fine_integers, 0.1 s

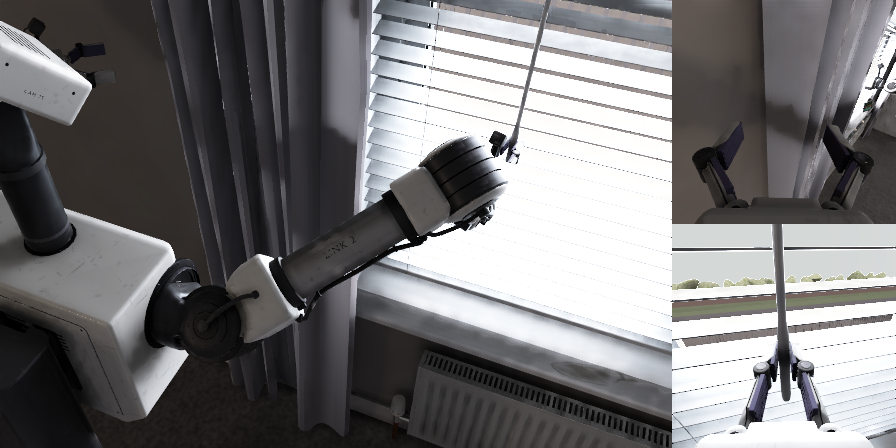R 709 -529 1225, 98 -19 0, -19 -98 0, 14. L 534 272 1322, 74 -67 -7, -67 -74 -3, 96. Camera -378 -598 2021, 66 27 -70, 38 -92 1
70915,-52908,122523,21267,-2114,21179,1373,53376,27241,132198,18606,-7455,17525,9599

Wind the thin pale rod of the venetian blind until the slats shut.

71051,-53324,122631,22625,1102,22785,0,53650,27206,132101,18624,-7435,17518,9600
